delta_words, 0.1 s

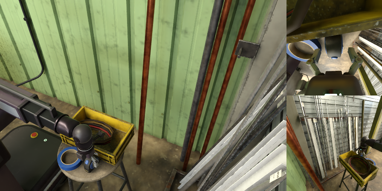R -226 933 568, 0 100 -1, 84 0 -54, 68. Camera 1611, 1 68 73, 100 -1 0

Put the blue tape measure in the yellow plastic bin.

R right 4 away 7 tipaway 0
